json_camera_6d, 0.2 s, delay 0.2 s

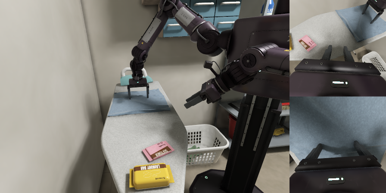R -39 1 965, 4 92 39, -100 7 -6, 106. L 180 25 597, -67 50 54, 39 -38 84, 38. Camera 1269, -4 -92 -39
{"right": {"position": [-0.039, 0.001, 0.965], "rotation": [0.086, 0.387, -0.918, -0.995, 0.074, -0.062], "gripper": 0.106}, "left": {"position": [0.180, 0.025, 0.597], "rotation": [-0.627, -0.777, -0.056, 0.391, -0.376, 0.840], "gripper": 0.038}}

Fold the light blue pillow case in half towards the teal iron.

{"right": {"position": [-0.043, -0.016, 1.007], "rotation": [0.113, 0.383, -0.917, -0.993, 0.086, -0.086], "gripper": 0.106}, "left": {"position": [0.180, 0.025, 0.597], "rotation": [-0.627, -0.777, -0.056, 0.391, -0.376, 0.840], "gripper": 0.038}}
